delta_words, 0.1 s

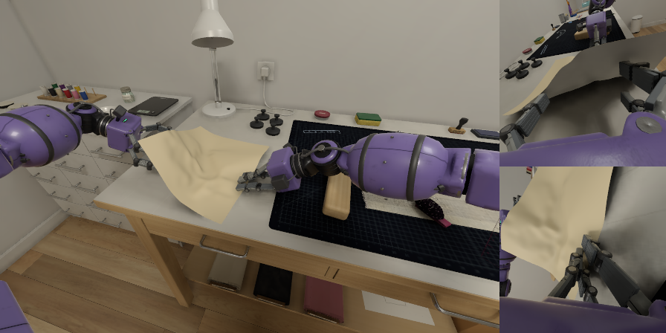R -15 416 449, -81 53 25, 50 85 -16, 2. L -239 345 523, 93 38 -2, -4 5 -100, 128. Camera 429, 0 63 78, 100 0 0

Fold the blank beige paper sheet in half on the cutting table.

R left 3 down 2 away 17 ccw 4 open 4 L left 8 down 1 ccw 4 close 1
